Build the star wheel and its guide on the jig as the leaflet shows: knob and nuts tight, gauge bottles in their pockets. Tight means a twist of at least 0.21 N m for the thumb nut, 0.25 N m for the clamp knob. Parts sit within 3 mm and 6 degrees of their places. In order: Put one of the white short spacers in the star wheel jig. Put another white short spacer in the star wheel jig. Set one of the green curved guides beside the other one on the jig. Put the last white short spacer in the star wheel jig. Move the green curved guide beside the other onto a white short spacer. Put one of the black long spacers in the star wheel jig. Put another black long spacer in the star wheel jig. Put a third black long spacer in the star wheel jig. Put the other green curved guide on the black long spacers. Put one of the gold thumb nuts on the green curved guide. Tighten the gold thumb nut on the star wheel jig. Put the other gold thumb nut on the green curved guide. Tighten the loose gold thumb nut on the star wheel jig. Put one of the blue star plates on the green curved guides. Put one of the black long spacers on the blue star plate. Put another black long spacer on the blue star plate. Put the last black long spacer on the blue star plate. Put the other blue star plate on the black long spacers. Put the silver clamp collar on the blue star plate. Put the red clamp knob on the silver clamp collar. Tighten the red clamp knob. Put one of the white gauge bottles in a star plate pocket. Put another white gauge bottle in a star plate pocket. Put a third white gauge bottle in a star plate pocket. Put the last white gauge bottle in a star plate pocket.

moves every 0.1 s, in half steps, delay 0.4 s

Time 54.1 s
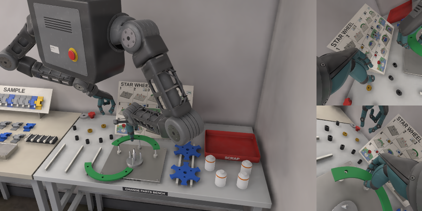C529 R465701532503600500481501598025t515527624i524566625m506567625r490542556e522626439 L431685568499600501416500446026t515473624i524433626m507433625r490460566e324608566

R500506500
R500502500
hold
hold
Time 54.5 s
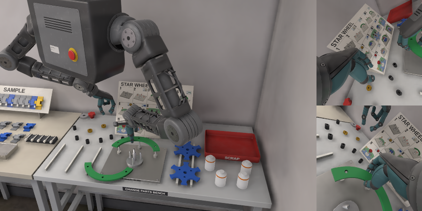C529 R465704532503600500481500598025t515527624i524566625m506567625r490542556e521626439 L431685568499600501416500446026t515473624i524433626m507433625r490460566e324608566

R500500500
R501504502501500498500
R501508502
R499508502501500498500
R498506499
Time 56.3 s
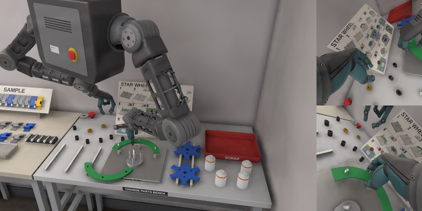C529 R466707532505600501481500598025t515527624i524566625m506567625r490542556e519627440 L431685568499600501416500446026t515473624i524433626m507433625r490460566e324608566

R501536498t501506499i499497499m500497499r500501500
R500524500t500499500i500501500m500501500r500499500
Rt500497500i500503500m500503500r500499500
Rt500495500i500505500m500505500
R501500498t500493500i500507500m500507500r500499505
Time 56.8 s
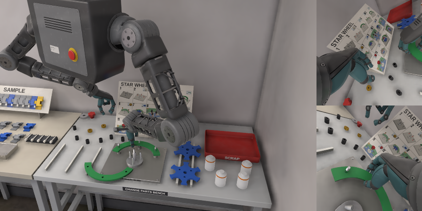C529 R466712532505600501481500598025t515527624i524566625m506567625r490542556e518628440 L431685568499600501416500446026t515473624i524433626m507433625r490460566e324608566

Rt500496500i500505500m500503500r500498506
Ri500502500r500498506
R499496502t500503500i500499500m500498500r500500506 L495500503
R496478507500504500500t501510498i499495499m500497499r500500503 L478500516
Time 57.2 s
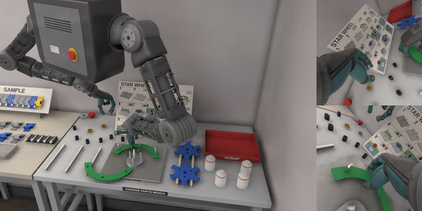C529 R466715532505600501481500598032t515523625i524570626m506571625r490542556e517629441 L431685568499600501416500446026t515473624i524433626m507433625r490460566e324608566

R486464519499510502500t500504500i500496500m500496500r500500502e496504505 L459500532
R465468548501520504500t500509498i499495499m500495499r500500499 L443500544
R449482574500530506500t499498500i500501500m500501500r500500501 L436500548499500498500
R440494582498534506500t500508498i499495499m500496499r500500499 L442500541
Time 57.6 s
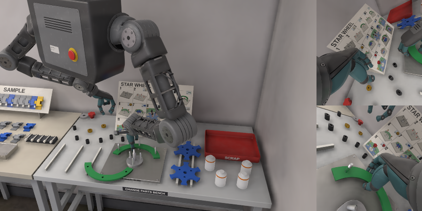C529 R466714532505600501481500598039t515520625i524574626m506574625r490540564e517629441 L431685568499600501416500446026t515473624i524433626m507433625r490460566e324608566

R446504576499532504500t500496501i500501501m500501501r500500501 L460500530
R466514552499524502500m500500501 L483500514
R480520532501516502500 L494500505
R492516512
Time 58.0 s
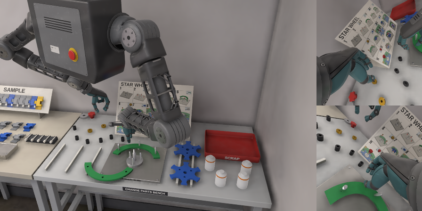C529 R459709541502600500495500600026t515528623i523569625m506569624r490540565e509633445 L420685576500600500416500446026t515473624i524433626m507433625r490460566e319595574

R497506503
R500500500500500500500
hold
R500504500e507500504
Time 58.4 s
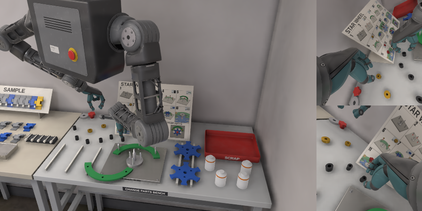C529 R451711554499600499513501599030t515525624i523570626m506570625r490540566e494639454 L415685581501600500416500446026t515473624i524433626m507433625r490460566e317588578

R500520500
R502532501t500504501i500494500m500495500
R500530500
R500520500t500505500i500493500m500495500
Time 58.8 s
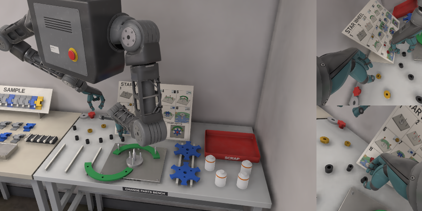C529 R451712554499600500514500599030t515524624i523570626m506570625r490540566e493639454 L415685580500600500416500446026t515473624i524433626m507433625r490460566e317588578

R500510500t500506500i500493500m500495500
Rt500506500i500493500m500495500
Rt500505500i500493500m500494500
Rt500501499i500496499m500494499
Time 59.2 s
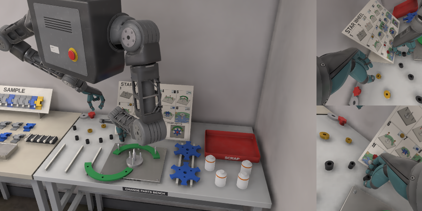C529 R451717554499600500514500599022t515527625i523564626m506565625r490540566e493640456 L415685580500600500416500446026t515473624i524433626m507433625r490460566e317588578

Rt500505499m500499499
Rt501511497i499496498m500498498r500500498
R500496500t501513497r500500497
R501476498t501511497i499495498m500496498r500500497
